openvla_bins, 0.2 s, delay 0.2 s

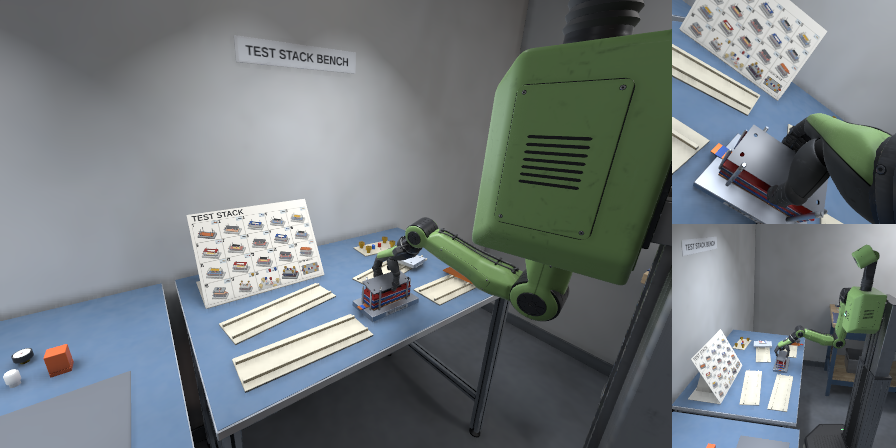R 155 179 946, -1 94 33, -53 -29 80, 46, tips 15 13 124, 24 75 125, 6 73 125, -10 43 56. Base. Camera 559, 1 -95 -32

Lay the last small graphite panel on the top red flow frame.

128 131 129 128 128 128 76 128 127 129 128 128 128 128 128 128 128 128 128 128 128 128
